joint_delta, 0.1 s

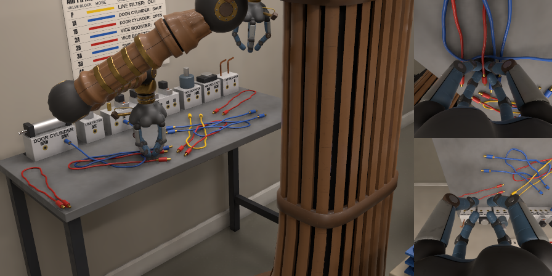R joints 70 61 -72 125 70 -115 -1, 570 -367 275, 11 1 -99, 70 71 8, 33, tips 0 -26 178, 26 0 179, 0 26 179, -26 0 179. L joints 57 63 -109 118 57 -87 -99, 525 181 20, 0 0 -100, 97 25 0, 14, tips 0 18 179, 17 0 179, 0 -16 180, -27 1 178. Torso joints 385. Base. Camera -835 1109 766, 69 -60 -40, -67 -74 -4

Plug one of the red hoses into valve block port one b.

R500500500500500500500501t500500500i500500500m500500500r500500500 L499500500499501499500497t500495499i494500499m500499499r500499501 B500500500
